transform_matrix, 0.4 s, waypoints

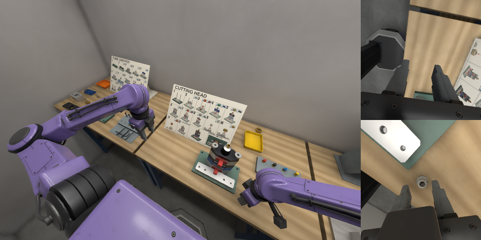R 346 -155 42, 0 0 -100, 82 -57 0, 40. L 335 334 200, 0 0 -100, 100 0 0, 42. Base. Camera 119 39 651, 59 33 -73, 49 -87 0
right matrix: 0.574 0.819 -0.003 0.346 0.819 -0.574 0.003 -0.155 0.000 -0.004 -1.000 0.042; gripper: 0.040
left matrix: -0.002 1.000 0.000 0.335 1.000 0.002 0.000 0.334 0.000 0.000 -1.000 0.200; gripper: 0.042
base: 0.000 0.000 0.000

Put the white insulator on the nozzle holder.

right matrix: 0.578 0.816 -0.002 0.348 0.816 -0.578 0.004 -0.156 0.002 -0.004 -1.000 0.017
left matrix: -0.002 1.000 0.000 0.335 1.000 0.002 0.000 0.335 0.000 0.000 -1.000 0.200
